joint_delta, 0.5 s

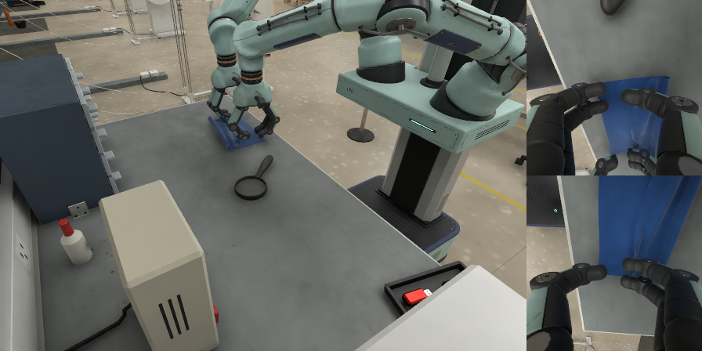R joints -12 45 -26 94 -17 52 -17, 613 -294 19, -5 1 -100, 100 -3 -5, 21, tips 0 -22 159, 15 21 160, -15 21 160. L joints -16 71 30 68 -74 81 -150, 623 -135 20, -1 1 -100, 99 -12 -1, 20, tips 0 22 159, 15 -21 160, -15 -20 160. Torso joints 468. Camera 1046 613 532, -41 -67 -61, -85 52 1

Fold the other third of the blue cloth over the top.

R477459487559496465523499t500500500i500501500m500500500 L510463517576493477623501t500500500i500499500m500500500
